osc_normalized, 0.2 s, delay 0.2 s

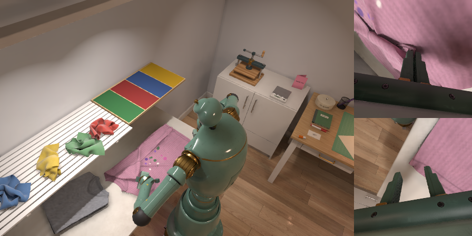R 236 -251 844, 0 0 -100, 69 72 0, 42. L 364 261 815, 55 -27 -79, -36 78 -52, 3. Base. Camera -282 897 2302, 38 -60 -70, -80 -60 8

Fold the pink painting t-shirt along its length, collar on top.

[0.000, 0.000, 0.000, 0.000, 0.000, 0.000, 0.23, -0.011, 0.000, -0.026, -0.013, 0.000, 0.000, 0.68, 0.000, 0.000, 0.000]
